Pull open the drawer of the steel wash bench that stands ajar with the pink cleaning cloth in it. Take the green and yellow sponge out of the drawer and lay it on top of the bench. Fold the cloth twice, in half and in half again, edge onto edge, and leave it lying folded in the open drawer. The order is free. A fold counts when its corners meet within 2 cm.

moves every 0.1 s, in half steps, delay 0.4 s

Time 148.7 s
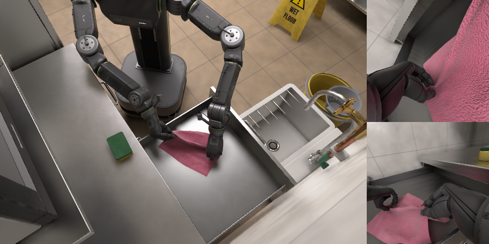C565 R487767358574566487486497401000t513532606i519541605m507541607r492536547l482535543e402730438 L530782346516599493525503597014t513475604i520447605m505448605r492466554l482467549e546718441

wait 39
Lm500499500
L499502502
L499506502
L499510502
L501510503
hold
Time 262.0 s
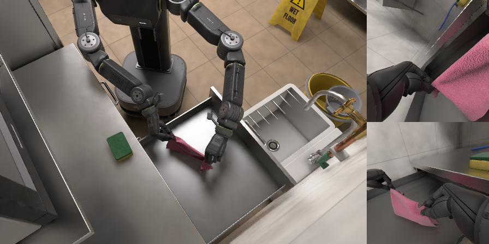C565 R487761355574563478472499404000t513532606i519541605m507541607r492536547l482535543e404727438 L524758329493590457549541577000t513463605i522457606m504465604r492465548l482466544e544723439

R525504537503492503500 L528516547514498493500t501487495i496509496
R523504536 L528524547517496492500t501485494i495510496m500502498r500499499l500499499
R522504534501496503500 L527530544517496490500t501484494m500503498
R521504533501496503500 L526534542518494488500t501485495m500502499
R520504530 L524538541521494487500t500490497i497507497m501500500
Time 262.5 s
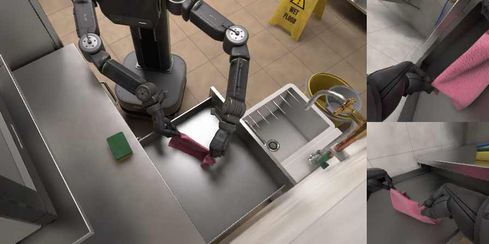C565 R492765361574565482477499403000t513532606i519541605m507541607r492536547l482535543e405729438 L530763338497593462549534580000t513463605i522457606m504465604r492465548l482466544e549722445

R519504528501496503500 L521540537523492488500
R517504527 L519542537523492488500l500501501
R514504523500496500500 L518542534523492488500r500501501
R512504523 L517540531520492489500
R508502517 L510526522
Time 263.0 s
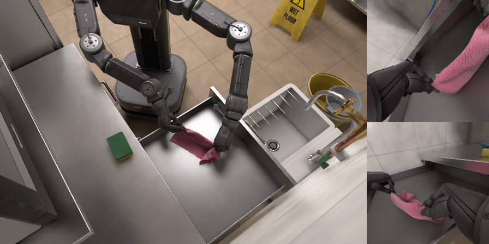C565 R496766367573567485479500402000t513532606i519541605m507541607r492536547l482535543e406729438 L536770346505596474548521585000t513463605i522458606m505465604r492464548l482465543e553721449

L505514513m499501500
L501504507503498497500
hold
hold
hold
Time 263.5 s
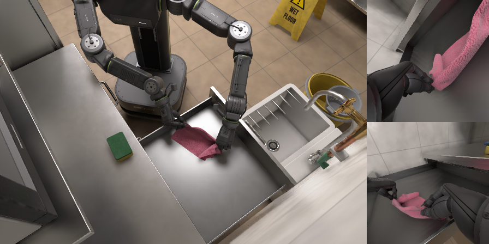C565 R499767371573567486481500402000t513532606i519541605m507541607r492536547l482535543e406729439 L539778352512598487545507589000t514463605i523458606m505465604r492465548l482466544e554721450

hold
hold
R497498501
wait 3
R497488501 L494478498497498492500
R496478498 L492458494494498484500
R494468498 L488438493491496476500
R493464497499500497500 L487430490488496473500
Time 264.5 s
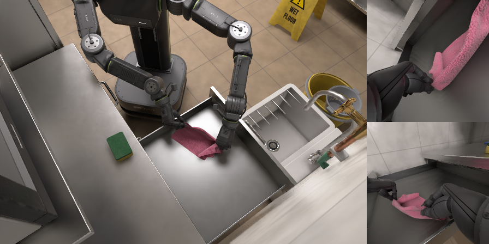C565 R499767371573567486481500402000t513532606i519541605m507541607r492536547l482535543e406730439 L540778352513598488544505590000t513463605i522458606m504465604r492465549l482466544e554721450

R492464494e497490497 L486428487489494471500e494472493
R489464491e495484496 L482428481488494473500e492472483
R483464484499502497500 L478430475490496474500
R479464478499506497500 L474432469489496476500
R474464474499508497500 L468434462489496476500
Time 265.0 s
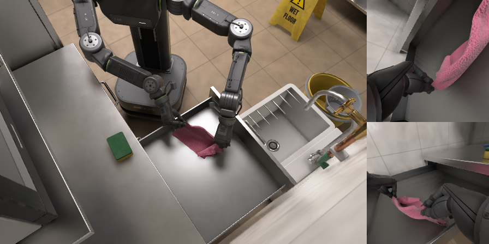C565 R499763370573566486481500402000t513532606i519541605m507541607r492536547l482535543e406727438 L538770350525596484543504590000t513463605i522458606m504465604r492465549l482466544e554718450

R473466471499508497500 L466438457488496477500
R469474467499508497500 L460450452490498478500
R467484461497508497500 L456464446491498481500
R466492459496508498500 L451480442490498483500
R465498456496508498500 L450490439491498485500t500488496i496508497m500501499
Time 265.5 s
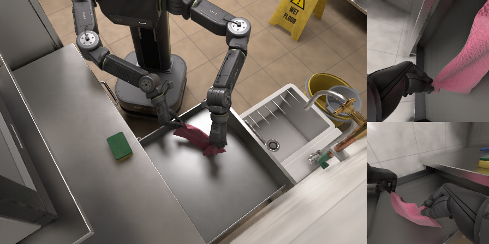C565 R496756366574565484479500402000t513532606i519541605m507541607r492536547l482535543e404724437 L535756344541588478541504591000t513463605i522458606m504465604r492465549l482466544e551713447

R464502458496506498500 L451498442490500487500t501487496i496509497r500499499
R466502463496506498500 L455500448491500490500t501485494i495509496m500502498l500499499
R474500474 L469500467t501484494i495510496m500503498
L481500483t501483493i494512495m500504497
R494498498 Lt501485495i495512496m499504498
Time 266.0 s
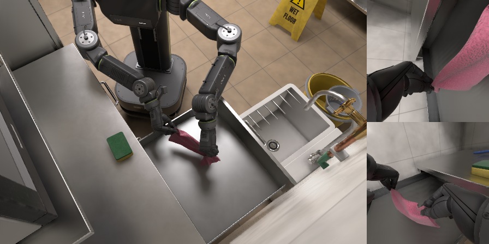C565 R489754358574564479474499404000t513532606i519541605m507541607r492536547l482535543e404723437 L527751333552582474540504592000t513463605i522458606m504465604r492465549l482466544e541711437

Lt500490496i496510496m500502499r500500499
Lt501492497i497509497m501500500
Lr500500501l501500501
hold
hold
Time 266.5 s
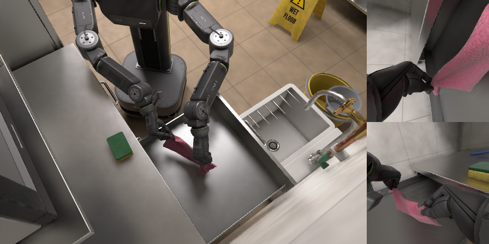C565 R486754353574563477472498404000t513532606i519541605m507541607r492536547l482535543e404723437 L522751327555579471540505592000t512462605i521456606m503466603r492464548l481465543e534712431

Ll500501501
Lr500501500
hold
hold
hold
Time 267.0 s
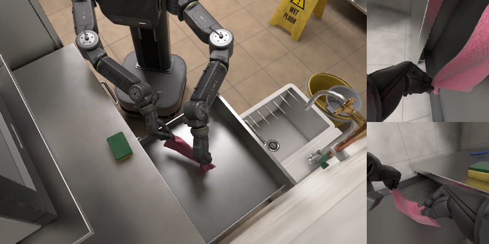C565 R486754353574563477472498404000t513532606i519541605m507541607r492536547l482535543e404723437 L522751327555579471540506591000t513463605i522457606m505465604r492464548l482465544e534712431

hold
hold
hold
hold
hold
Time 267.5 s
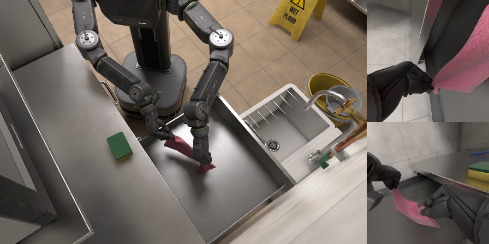C565 R486754353574563477472498404000t513532606i519541605m507541607r492536547l482535543e404723437 L522751327554579471540506591000t513463605i522457606m505465604r492465549l482466544e534712431

hold
hold
hold
hold
hold
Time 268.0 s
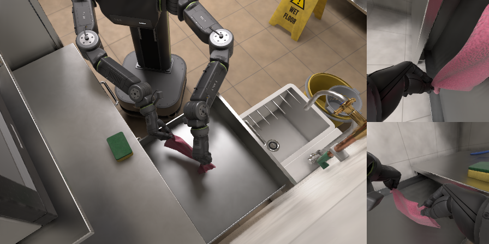C565 R486754353574563477472498404000t513532606i519541605m507541607r492536547l482535543e404723437 L522751327554579471540506591000t513463605i522457606m505465604r492465549l482466544e534712431

hold
hold
hold
hold
hold
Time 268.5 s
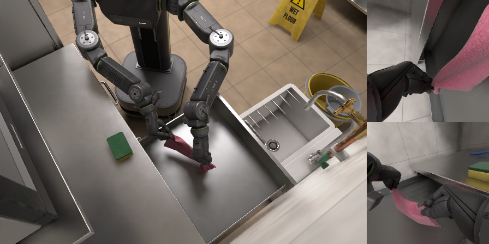C565 R486754353574563477472498404000t513532606i519541605m507541607r492536547l482535543e404723437 L522751327554579471540506591000t513463605i522457606m505465604r492465549l482466544e534712431

hold
hold
R499502506 L503516508499500502500e503502503
R502506510501498498500 L508534517498500506500
R505512513 L516548524499500508500
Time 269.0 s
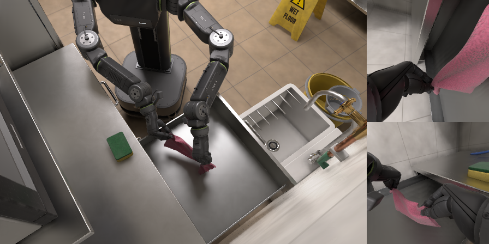C565 R486754353574563477472498404000t513532606i519541605m507541607r492536547l482535543e404723437 L522751327554579471540506591000t513463605i522457606m505465604r492465549l482466544e534712431

R506516516501496498500 L519550532498500510500
R509522519502496501500 L524542539501498513500
R510526522502494501500 L528532547502498516500
R514528523504494502500 L530526550504496517500
R513528525504494502500 L530524550505496518500
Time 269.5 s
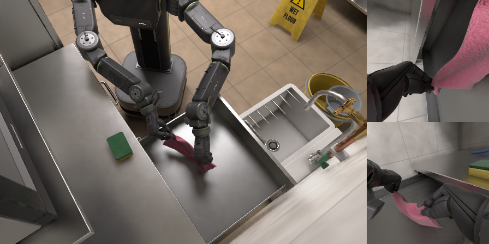C565 R487756354574563478472498404000t513532606i519541605m507541607r492536547l482535543e404724437 L524756329552580471540507591000t513463605i522457606m505465604r492465549l482466544e536713432

R515526526 L531530548507494518500
R514522528501496503500 L532536547508492521500
R516518529501496503500 L531540544510490522500
R518516530 L530542541510490522500
R520516530501496503500 L526546540513486521500
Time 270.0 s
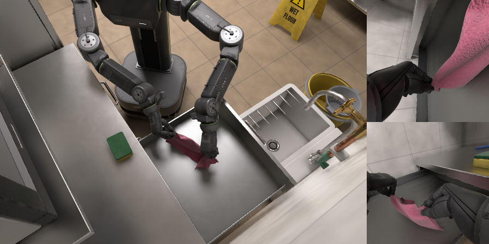C565 R489761358575564481476500403000t513532606i519541605m507541607r492536547l482535543e404727438 L529763337544585473537510592000t513463605i522457606m505465604r492465549l482466544e544716439

R520514530 L524546539514484519500e511506514
R521512531 L522546536514482517500
R518510530500496500500 L521542533513484515500
R512506523 L515530526509488510500
R507502514
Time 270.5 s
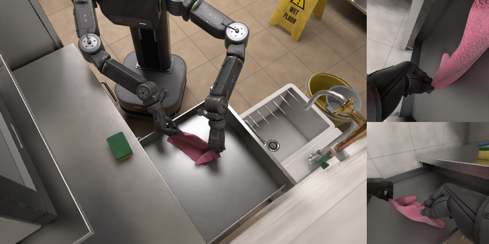C565 R493765363574565484478500402000t513532606i519541605m507541607r492536547l482535543e405729438 L535772346533593482529509595000t513463605i522457606m505465604r492465549l482466544e550718446

hold
hold
hold
hold
hold
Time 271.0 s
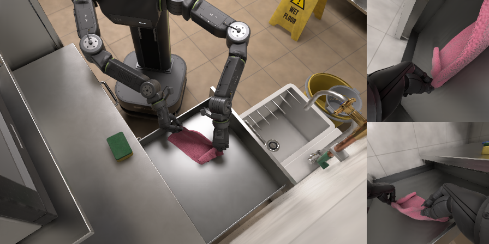C565 R496767367574565485480500402000t513532606i519541605m507541607r492536547l482535543e405730438 L538779351527596490520504598000t513463605i522457606m505465604r492465549l482466544e552719448

hold
hold
Lt500496499i498503499m501496501r500500501l500500501
Lt499507500i499493501m501490501r500501504l500500502
Lt499515500i499487501m501481503r500501503l500501503
